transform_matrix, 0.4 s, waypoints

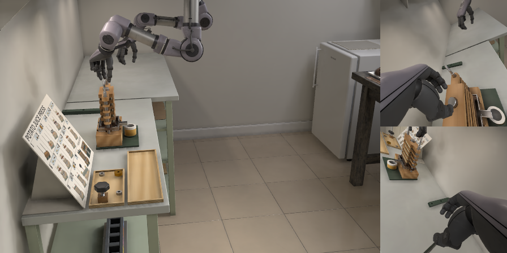R 304 -257 231, 0 0 -100, 85 52 0, 44, tips 15 17 124, 23 76 125, 5 76 125, -11 40 66, -27 38 59. L 395 216 276, 0 0 -100, -51 86 0, 37, tips 15 -21 124, 23 -73 125, 5 -72 125, -11 -40 66, -27 -38 60. Base. Camera 267 1997 757, -11 -92 -37, -99 13 -2
right matrix: -0.523 0.852 -0.002 0.304 0.852 0.523 -0.004 -0.257 -0.002 -0.004 -1.000 0.231; gripper: 0.044; thumb: 0.015 0.017 0.124; index: 0.023 0.076 0.125; middle: 0.005 0.076 0.125; ring: -0.011 0.040 0.066; little: -0.027 0.038 0.059
left matrix: -0.863 -0.506 0.003 0.395 -0.506 0.863 0.000 0.216 -0.002 -0.002 -1.000 0.276; gripper: 0.037; thumb: 0.015 -0.021 0.124; index: 0.023 -0.073 0.125; middle: 0.005 -0.072 0.125; ring: -0.011 -0.040 0.066; little: -0.027 -0.038 0.060
base: 0.000 0.000 0.000

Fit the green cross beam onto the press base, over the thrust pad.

right ring: -0.011 0.041 0.066; little: -0.027 0.038 0.060
left matrix: -0.863 -0.506 0.003 0.395 -0.506 0.863 0.000 0.217 -0.002 -0.001 -1.000 0.276; thumb: 0.015 -0.019 0.125; index: 0.023 -0.075 0.126; middle: 0.005 -0.070 0.124
